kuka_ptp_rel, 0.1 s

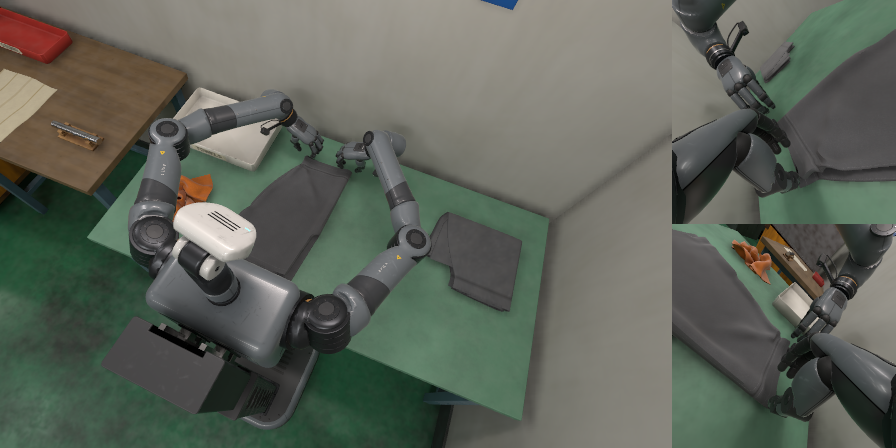R joints 72 40 -63 67 111 -63 -62, 671 -55 95, 9 5 -99, -3 100 5, 38, tips 17 20 124, 26 74 124, 6 74 125, -15 74 121. L joints 79 50 -79 70 127 -56 -67, 669 115 88, 10 -4 -99, -4 100 -4, 38, tips 17 -20 124, 26 -74 125, 6 -74 124, -15 -74 121. Torso joints 608. Base. Camera -66 -240 1162, 43 12 -90, 40 -91 8

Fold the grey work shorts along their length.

R: PTP_REL {A1 -0.58, A2 -1.34, A3 0.40, A4 -2.06, A5 0.06, A6 0.09, A7 -1.46}
R: GRIP(37.4)
L: PTP_REL {A1 -0.73, A2 -1.22, A3 0.32, A4 -1.73, A5 -0.27, A6 -0.10, A7 -0.91}
L: GRIP(37.8)
